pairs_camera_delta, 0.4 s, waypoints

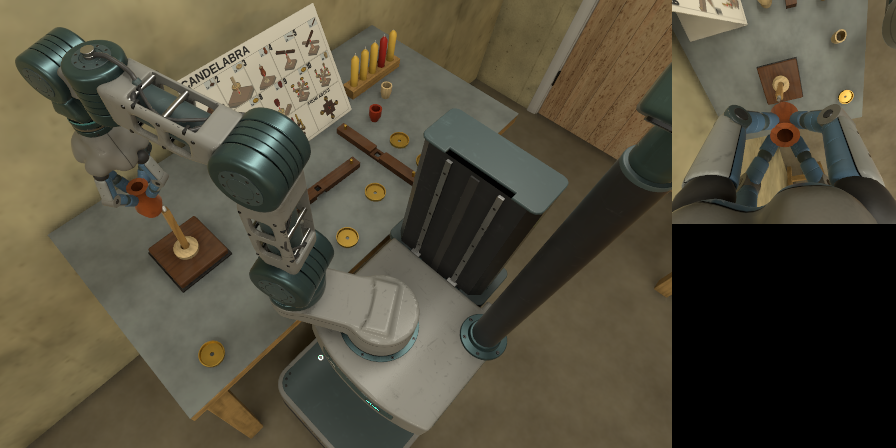R -351 -65 786, -1 52 86, -22 83 -51, 27, tips 0 -22 156, 24 0 157, 0 24 157, -22 0 157. Base. Camera 938, 1 -52 -86

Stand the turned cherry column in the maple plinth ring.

position x=+8 y=-11 z=+12 rotation rx=-0.1 ry=+0.6 rz=+0.2 grip=-15 thumb thumb_x=+0 thumb_y=+9 thumb_z=-4 index index_x=-18 index_y=+0 index_z=-8 middle middle_x=+0 middle_y=-17 middle_z=-8 ring ring_x=+17 ring_y=+0 ring_z=-9 | base forward=+0 left=+0 turn_left=+0.0
